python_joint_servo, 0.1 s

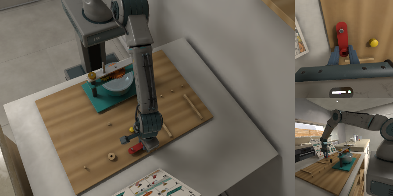R joints 5 63 -10 66 11 52 73, 701 -108 38, 0 0 -100, -100 -3 0, 23. Torso joints 579. Base. Camera 927 -333 954, -38 33 -87, 50 86 11
arm.servo_j([0.080, 1.097, -0.168, 1.159, 0.195, 0.902, 1.266])
arm.gripper.move(0.023)
torso.move(0.579)
base.move(0.000, 0.000, 0.000)

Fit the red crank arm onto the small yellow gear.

arm.servo_j([0.075, 1.035, -0.179, 1.181, 0.193, 0.942, 1.276])
arm.gripper.move(0.000)
